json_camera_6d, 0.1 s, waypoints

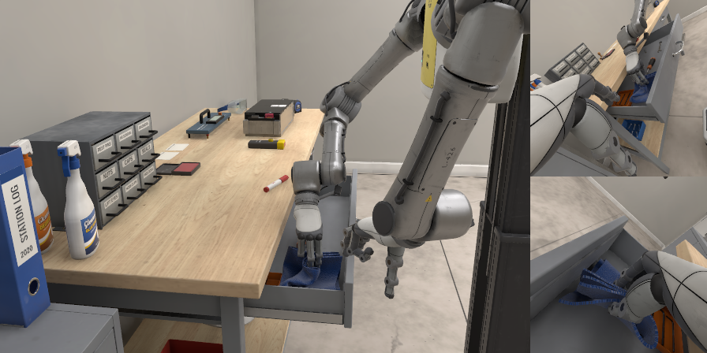R 126 223 1311, 2 96 29, -5 29 -95, 9, tips 16 37 135, 26 62 136, 7 62 136, -11 44 70. L 200 174 946, -10 85 52, 49 50 -71, 104, tips 9 10 133, 25 -111 135, 7 -112 135, -11 -44 71. Camera 688, -3 -95 -32
{"right": {"position": [0.126, 0.223, 1.311], "rotation": [0.998, -0.004, -0.058, -0.054, 0.294, -0.954], "gripper": 0.009, "thumb": [0.016, 0.037, 0.135], "index": [0.026, 0.062, 0.136], "middle": [0.007, 0.062, 0.136], "ring": [-0.011, 0.044, 0.070]}, "left": {"position": [0.200, 0.174, 0.946], "rotation": [0.863, -0.181, 0.471, 0.494, 0.497, -0.713], "gripper": 0.104, "thumb": [0.009, 0.010, 0.133], "index": [0.025, -0.111, 0.135], "middle": [0.007, -0.112, 0.135], "ring": [-0.011, -0.044, 0.071]}}

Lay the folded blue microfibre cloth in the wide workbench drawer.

{"right": {"position": [0.128, 0.232, 1.326], "rotation": [0.994, 0.009, -0.105, -0.105, 0.151, -0.983], "gripper": 0.000, "thumb": [0.016, 0.040, 0.135], "index": [0.026, 0.060, 0.136], "middle": [0.007, 0.060, 0.135], "ring": [-0.011, 0.044, 0.069]}, "left": {"position": [0.200, 0.174, 0.946], "rotation": [0.864, -0.183, 0.470, 0.492, 0.506, -0.708], "gripper": 0.104, "thumb": [0.009, 0.010, 0.133], "index": [0.025, -0.112, 0.135], "middle": [0.007, -0.112, 0.135], "ring": [-0.011, -0.044, 0.070]}}
